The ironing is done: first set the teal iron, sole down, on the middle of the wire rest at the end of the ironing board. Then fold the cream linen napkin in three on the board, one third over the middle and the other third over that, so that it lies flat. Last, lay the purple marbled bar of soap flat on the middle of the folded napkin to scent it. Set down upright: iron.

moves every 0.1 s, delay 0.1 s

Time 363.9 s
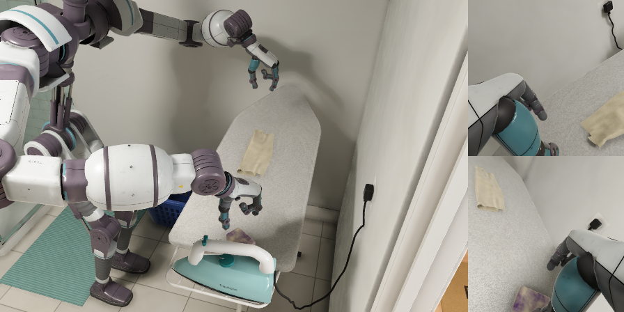C535 R506699449500600501582499557051t521509653i522606655m509555592e377628410 L531673610500600500404500528027t522475653i522409654m509446592e452657712

R501513495499495500500 L504495504
hold
R500501500
hold
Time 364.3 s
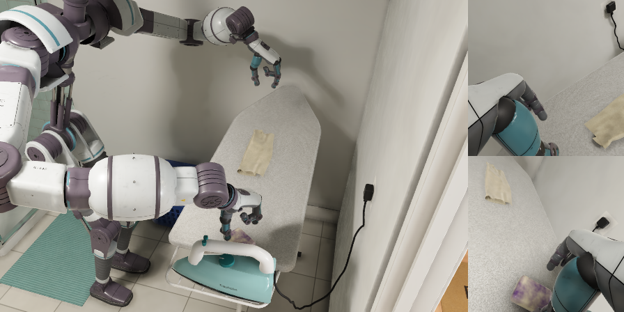C535 R506703448500600500580500560051t521509653i522606655m509555592e378629411 L532671611499600500404500528027t522475653i522409654m509446592e452656712

R500500500
L498503495
L496507486
L492512473
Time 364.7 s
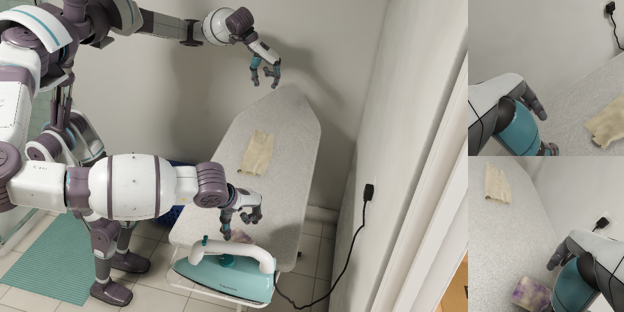C535 R506703448500600500580500560051t521509653i522606655m509555592e378629411 L531672610500600500404500528027t522475653i522409654m509446592e452657712

L489517461e515519475
L487520454
L486522452
L486521452
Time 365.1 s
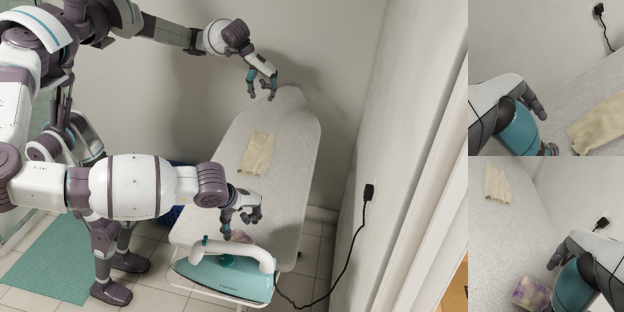C535 R506703448500600500580500560051t521509653i522606655m509555592e378630411 L527679594499600500404499528027t522475653i522409654m509446592e457664703

L486521452
L486521453
L486522452
L486524453e508520462
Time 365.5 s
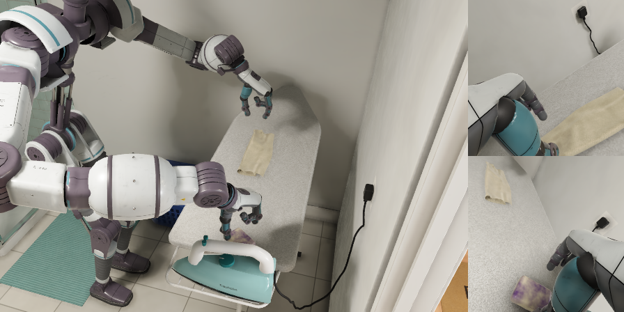C535 R506703448500600500580500560051t521509653i522606655m509555592e378629411 L521688575499600500404499528027t522475653i522409654m509446592e463674687

L486526455e505519464
L487530460e501519468
L486536464e496521472
L488537472e493519480
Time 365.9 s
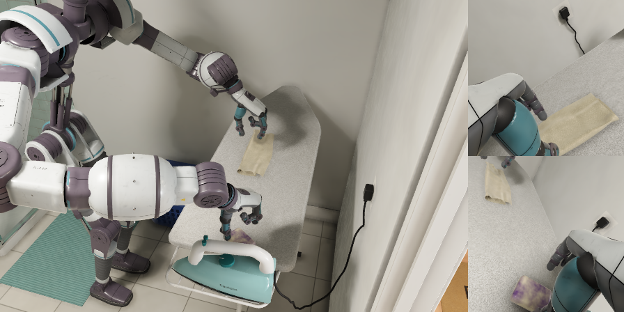C535 R506703448500600500580500560051t521509653i522606655m509555592e378629411 L515701556499600500404499528027t522475653i522409654m509446592e465685669

L492531481
L495523490
L497517497
L497513501
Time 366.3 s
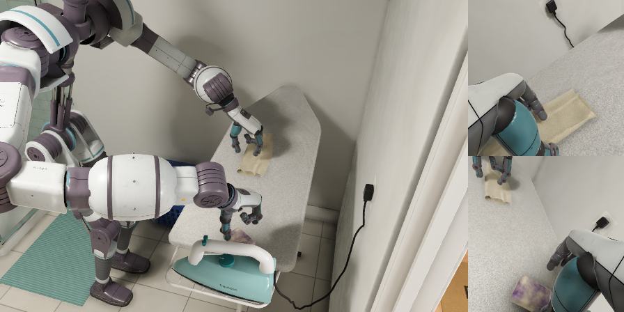C535 R506703448500600500580500560051t521509653i522606655m509555592e378629411 L512712550499600500404499528027t522475653i522409654m509446592e462690666

L499509501
L498506501
L497503501
L495501502
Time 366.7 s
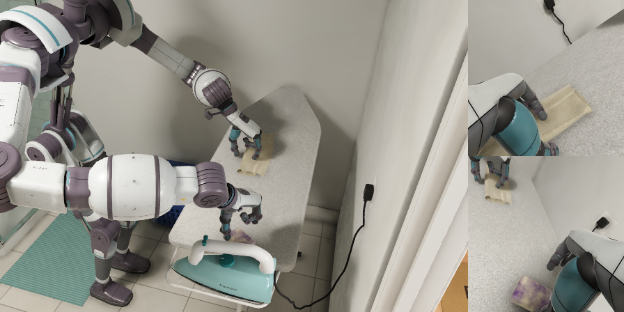C535 R506703448500600500580500560051t521509653i522606655m509555592e378629411 L512714550500600500404500528027t522475653i522409654m509446592e460691666

L494500502
L493500502
L492500502
L492500502
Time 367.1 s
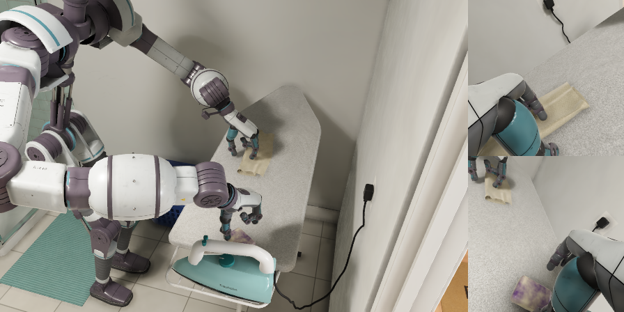C535 R506703448500600500580500560051t521509653i522606655m509555592e378629411 L509714551500600500404500528027t522475653i522409654m509446592e459691667

L493500502
L495500502
hold
hold
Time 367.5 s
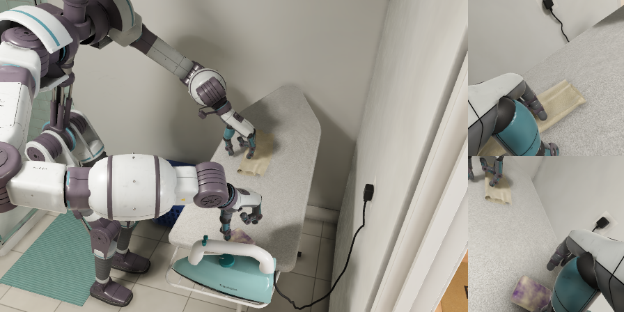C535 R506703448500600500580500560051t521509653i522606655m509555592e378629411 L507714552500600500404500528027t522475653i522409654m509446592e458692669

hold
L503495499501500503500
L507491498502500505500
L513491496
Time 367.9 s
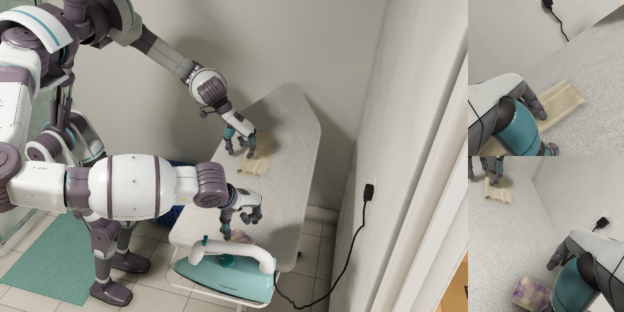C535 R506703448500600500580500560051t521509653i522606655m509555592e378630411 L507713552497600500404497528027t522475653i522409654m509446592e459692668

L516497495500500502500e510493492
L514504496500500501500
L509507497
L503507499
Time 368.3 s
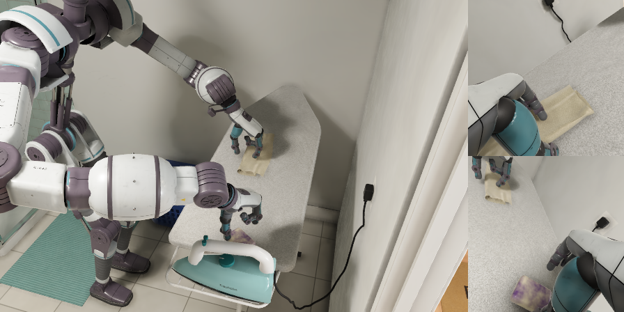C535 R506703448500600500580500560051t521509653i522606655m509555592e378629411 L513713550494600502404494528027t522475653i522409654m509446592e463689665

hold
hold
hold
hold
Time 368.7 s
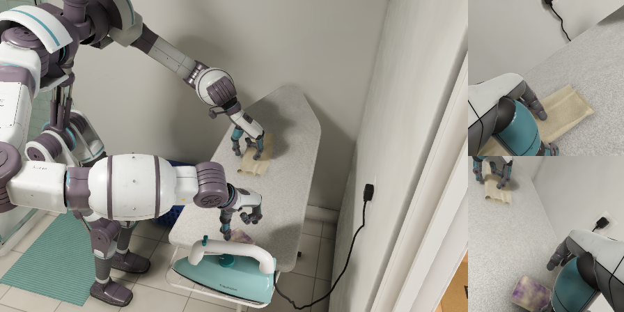C535 R506703448500600500580500560051t521509653i522606655m509555592e378629411 L513714550494600501404494528027t522475653i522409654m509446592e462690665

hold
L500501500
L500502500
hold
L499501500
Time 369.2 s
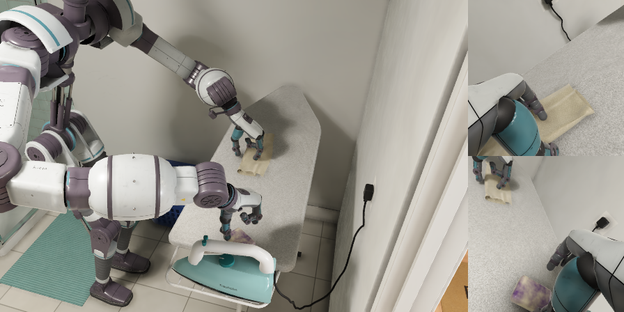C535 R506703448500600500580500560051t521509653i522606655m509555592e378629411 L513714550495600501404494528027t522475653i522409654m509446592e462690665

L497501501
L496501501
L495501502
L494501502
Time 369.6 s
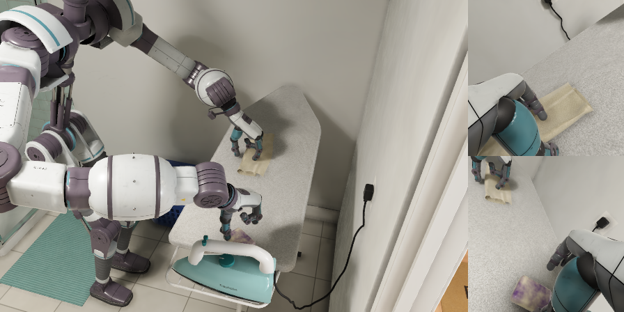C535 R506703448500600500580500560051t521509653i522606655m509555592e378629411 L512715551495600501404494528027t522475653i522409654m509446592e462690665

L493501502
L493501502
L493502502
L494502502
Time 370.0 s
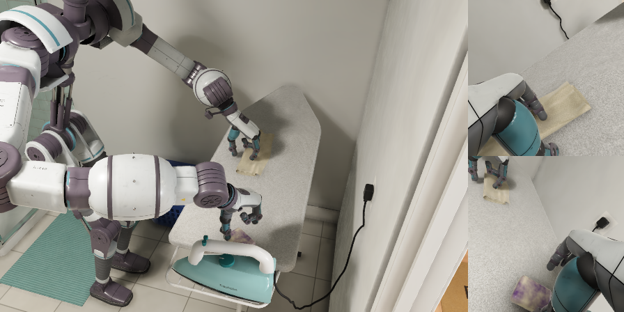C535 R506703448500600500580500560051t521509653i522606655m509555592e378629411 L510715551495600501404495528027t522475653i522409654m509446592e461691666

L495502501
L497502501
hold
Li500502500
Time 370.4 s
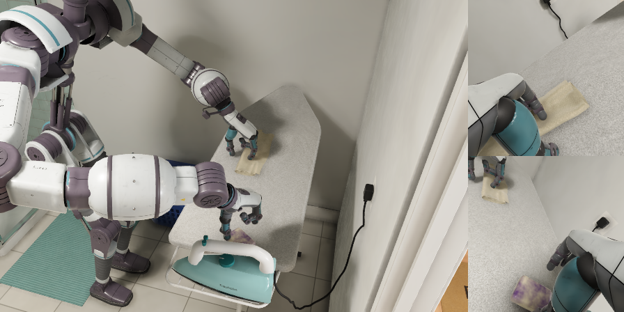C535 R506703448500600500580500560051t521509653i522606655m509555592e378629411 L508715552495600501404495528028t522475653i522408654m509446592e460691667

Li500503501
R500502500t500503500 L500501500
R501512500t500507500i499496500 L500497500
R502523499t501510500i500493500 L500492501
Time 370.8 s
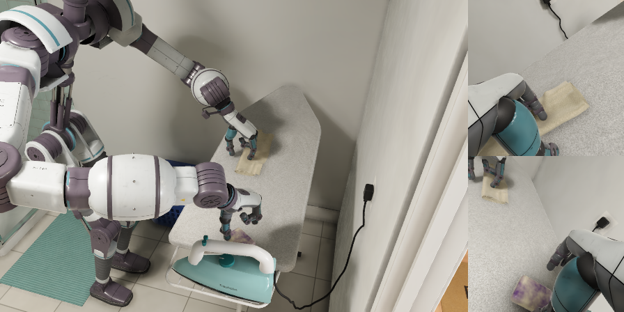C535 R506703448500600500580500560049t521511653i522606655m509555592e378630411 L508715552495600501404495528028t522475653i522408655m509446592e460691667

R502527499t501511500i500490500 L502481501
R501522500500499500500t500511500i500489500 L503469503500500500500i500500499
R500514500t500509500i501489500e503502501 L504459511500500499500i500499499
R499508501t500499500i500498499 L507454522e513479514
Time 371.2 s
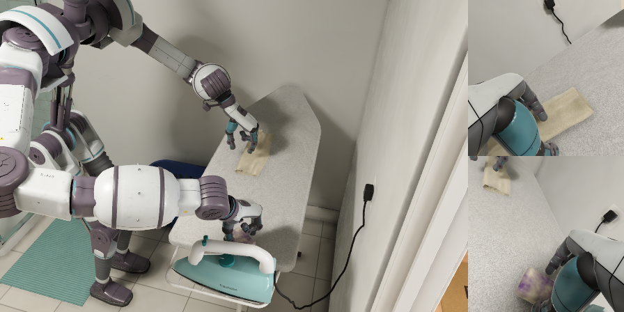C535 R507713447500600500579500561030t521524653i521593655m509555592e380633412 L509704553496600501404495528027t522475653i522410655m509446593e463688667

Rt501502499i501496499m500499498 L513459535500500499500e508476526
Rt501508498i501491498m500499496 L518467543e501476535
Rt501511498i502490498 L519475548500500500500e494478541
Rt500514498i501487498m500500496 L520477550500500499500e491477543
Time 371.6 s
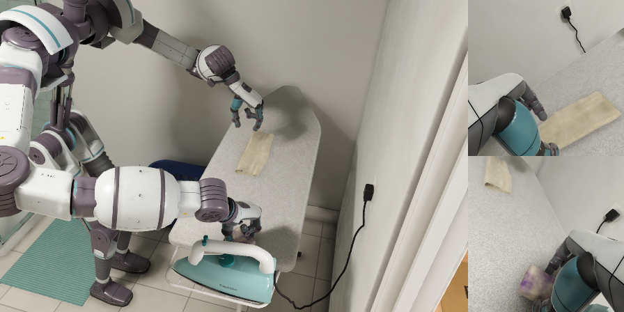C535 R507714448500600500579500561029t522524653i522592654m509554590e380633412 L514690567497600501404497528027t522475653i522409654m509446593e465681675

Rm500500496 L520479551e488477544
R500500500m500500496 L520480551500499499500e487476543
Rt501513498m500500496 L520479551499499499500
Rm500500496 L520480549
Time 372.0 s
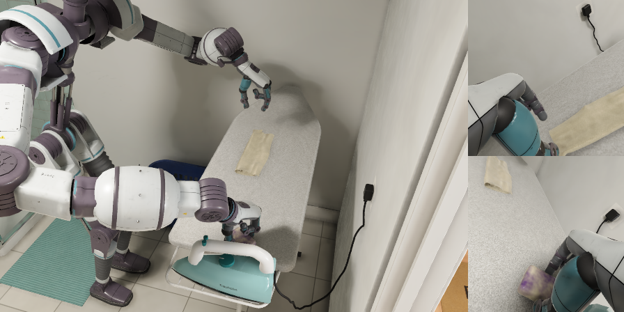C535 R507714448500600500579500561028t521525653i522592654m509554585e380633412 L522682588498600500404498528027t522475653i522409654m509446593e461671693

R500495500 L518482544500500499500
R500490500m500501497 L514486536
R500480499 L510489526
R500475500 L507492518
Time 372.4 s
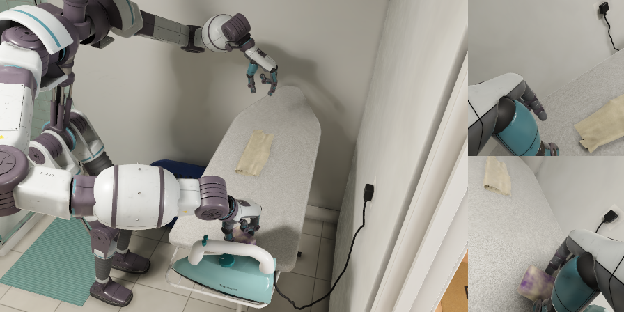C535 R507712448500600500579500561028t521525653i522592654m509555580e380632412 L529675604499600500404499528027t522475653i522409654m509446593e455662706

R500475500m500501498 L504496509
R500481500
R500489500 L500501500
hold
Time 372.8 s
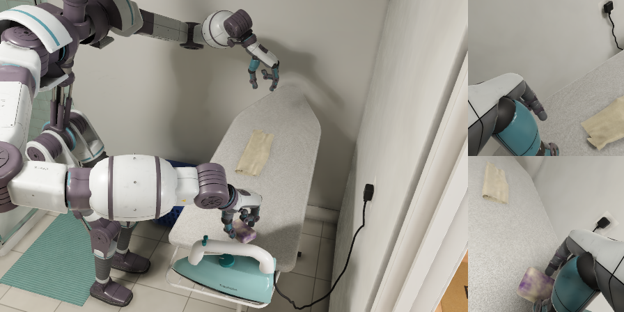C535 R507703448500600500579500561029t521525653i522592654m509556578e378630411 L530673608499600500404499528027t522475653i522409654m509446593e453659710

hold
Rt500508499i501492499 L500500500
Rt499490502i498510502m500499511
R501502500500501500500t499484502i498515502
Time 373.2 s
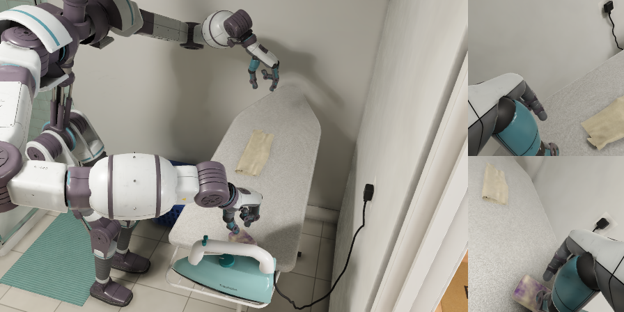C535 R507702448500600500579500561008t522539651i524577652m509556579e378629411 L530673608499600500404499528027t522475653i522409654m509446593e453659710

R503505500500503500500t499482502i498518502
R504506500500504500500t500486501i499513501m499500506
R503505500t500488500i500511500
R502505500500501500500t500491500i500508500
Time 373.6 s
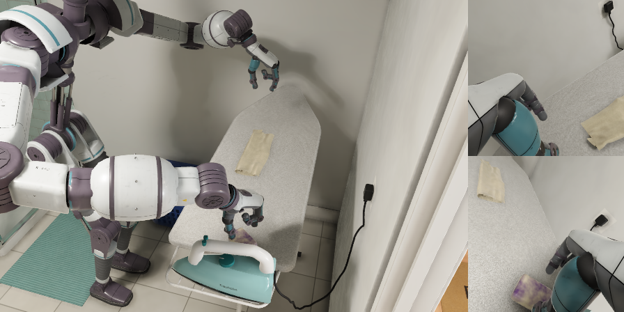C535 R508704448500600500582500558038t521518653i521599655m508555591e379630411 L530673608499600500404499528027t522475653i522409654m509446593e453659710

R500506500m500500501
R500507501
R500506500
R500506500
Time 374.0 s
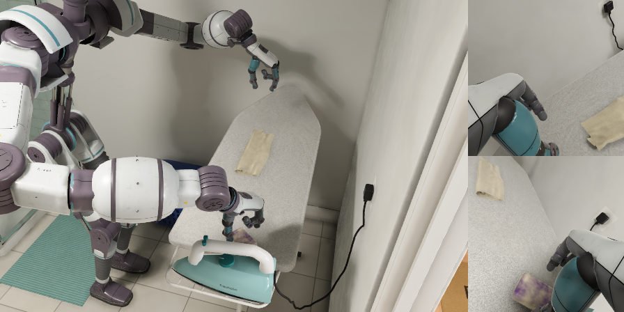C535 R508706448500600500582500558048t521511653i521605655m508554593e379631411 L530673608499600500404499528027t522475653i522409654m509446593e453659710

R500506500
R500507500
R500506500
R500506500
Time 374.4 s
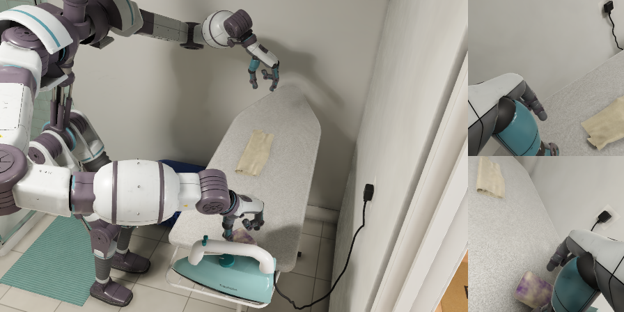C535 R508709448500600500582500558048t521511653i521605655m508554593e380632412 L530673608499600500404499528027t522475653i522409654m509446593e453659710

R500506500
R500506500
R500506500
R500506500
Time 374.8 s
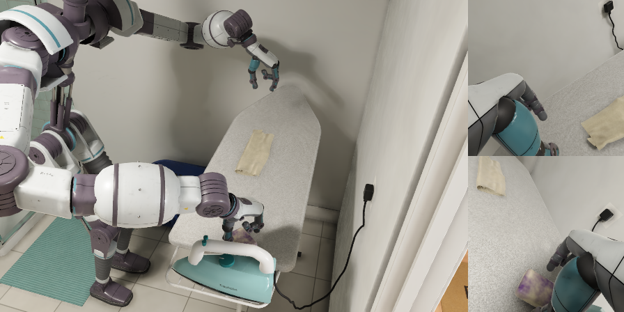C535 R508711448500600500582500557048t521511653i521605655m508554593e380633412 L530673608499600500404499528027t522475653i522409654m509446593e453659710

R500506500e501499500
R500506500
R500506500
R500506500
